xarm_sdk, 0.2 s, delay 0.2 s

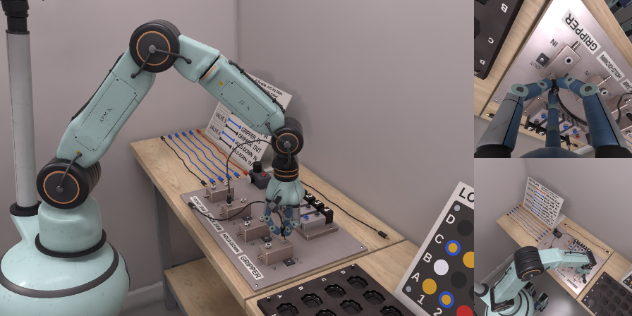R 382 -293 81, 0 0 -100, -1 100 0, 11, tips 0 -10 147, 13 8 147, -13 8 147. Camera -279 -1015 755, 53 73 -44, 81 -59 -2
arm.set_servo_cartesian([382.5, -292.7, 81.5, 179.8, 0.0, -179.6])
arm.set_gripper_position(64)
arm.move_thumb(0.0, -10.2, 146.9)
arm.move_index(13.0, 7.8, 147.2)
arm.move_middle(-12.6, 7.8, 147.3)

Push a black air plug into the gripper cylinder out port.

arm.set_servo_cartesian([382.5, -292.6, 81.1, 179.8, 0.0, -179.6])
arm.set_gripper_position(130)
arm.move_thumb(0.0, 12.6, 130.6)
arm.move_index(-20.3, -11.4, 121.0)
arm.move_middle(20.5, -11.3, 121.0)
